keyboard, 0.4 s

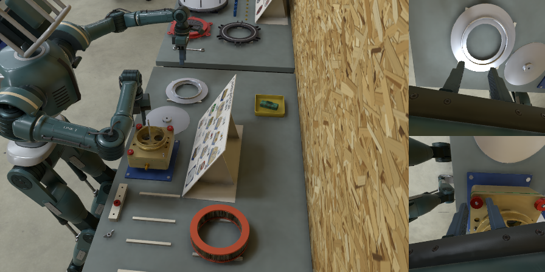R -270 1072 1222, 0 100 0, 99 0 16, 33. L -111 1047 1624, -2 98 -17, -10 -18 -98, 43. Base. Camera 2019, -1 68 73, 100 1 0

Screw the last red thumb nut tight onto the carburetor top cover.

R> a3 r18 s9 q5
